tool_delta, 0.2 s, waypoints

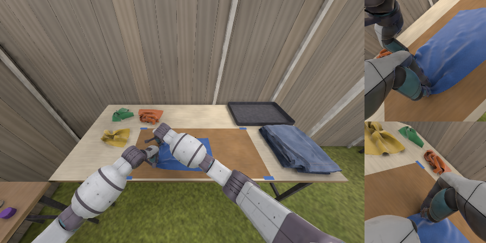R -169 714 563, 0 100 1, -37 -1 93, 0, tips 19 44 154, 26 60 154, 6 61 153. L -178 727 421, 0 100 1, -25 1 -97, 0, tips 21 -44 154, 31 -62 155, 6 -60 154. Base. Head 0 42. Camera 1549, 0 67 74, 100 0 0

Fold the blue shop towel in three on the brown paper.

R499499500t506530489i503483493m500494497 L502499496500500500500t503470488i498519492m501507496 E500500
